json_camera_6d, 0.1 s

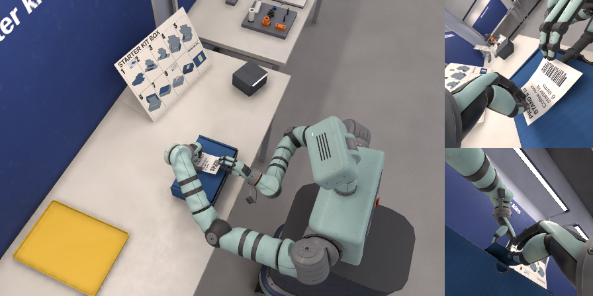R -5 63 1394, -87 -14 48, -26 -70 -67, 14, tips 13 26 105, 18 53 105, 3 52 105. L -97 39 1430, 1 49 87, -38 81 -45, 8, tips 13 -29 104, 17 -49 105, 4 -49 105. Base. Camera 2137, 0 -51 -86
{"right": {"position": [-0.005, 0.063, 1.394], "rotation": [-0.425, 0.705, -0.568, -0.261, -0.696, -0.669], "gripper": 0.014, "thumb": [0.013, 0.026, 0.105], "index": [0.018, 0.053, 0.105], "middle": [0.003, 0.052, 0.105]}, "left": {"position": [-0.097, 0.039, 1.430], "rotation": [0.924, 0.329, -0.196, -0.383, 0.807, -0.450], "gripper": 0.008, "thumb": [0.013, -0.029, 0.104], "index": [0.017, -0.049, 0.105], "middle": [0.004, -0.049, 0.105]}, "base": [0.000, 0.000, 0.000]}

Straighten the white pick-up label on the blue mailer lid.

{"right": {"position": [-0.006, 0.062, 1.396], "rotation": [-0.425, 0.705, -0.567, -0.262, -0.696, -0.669], "gripper": 0.015, "thumb": [0.013, 0.026, 0.105], "index": [0.018, 0.053, 0.105], "middle": [0.003, 0.053, 0.106]}, "left": {"position": [-0.099, 0.041, 1.434], "rotation": [0.931, 0.314, -0.188, -0.366, 0.813, -0.454], "gripper": 0.012, "thumb": [0.009, -0.027, 0.104], "index": [0.017, -0.048, 0.105], "middle": [0.004, -0.050, 0.105]}, "base": [0.000, 0.000, 0.000]}
